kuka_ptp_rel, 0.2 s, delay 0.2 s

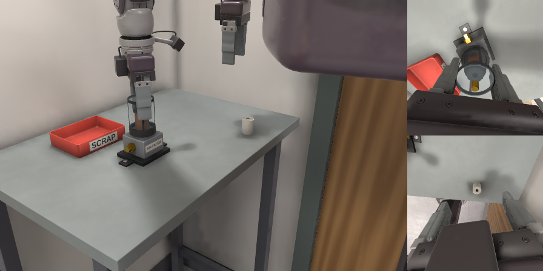R joints 38 30 28 118 0 4 -38, 289 -367 198, 0 0 -100, 0 -100 0, 94. L joints -43 74 14 50 1 41 80, 439 -170 110, 0 -1 -100, -61 79 -1, 54. Torso joints 926. Base. Camera 81 495 389, 28 -86 -42, -95 -32 1

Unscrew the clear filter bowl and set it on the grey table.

L: PTP_REL {A1 0.03, A2 -0.11, A3 0.13, A4 0.00, A5 0.40, A6 -0.02, A7 22.60}
L: GRIP(44.2)
